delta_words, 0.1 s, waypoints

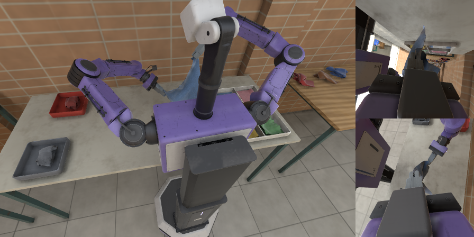R 101 411 766, -62 67 -40, -55 -1 83, 2. L -67 650 759, 75 62 -21, 25 2 97, 2. Base. Camera 1667, 2 76 65, 100 -3 0

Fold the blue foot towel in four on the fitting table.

R right 7 down 4 away 11 cw 6 tipleft 1 close 2 L left 18 up 18 away 5 tipaway 1 ccw 2 tipleft 4 close 1 B501500500
